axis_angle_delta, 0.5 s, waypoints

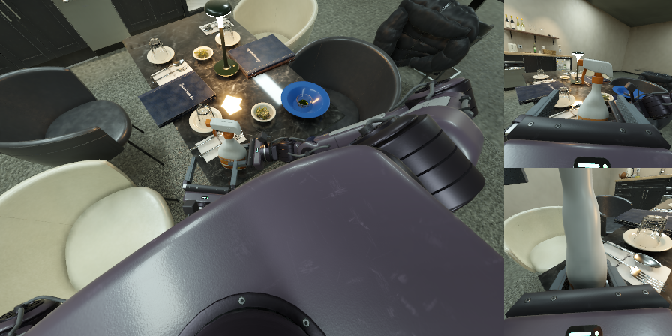R 400 -154 69, 60 72 -35, 77 -64 0, 56. L 341 -70 205, 77 -64 0, -64 -77 0, 110. Camera 102 -36 655, 34 -23 -91, -57 -82 0

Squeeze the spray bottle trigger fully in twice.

right position: 0.0 0.0 0.1; rotation: 0.44 -0.81 -0.38 0.4; gripper: 9.0
left position: 0.0 0.0 -0.1; rotation: -0.68 -0.70 0.23 0.3
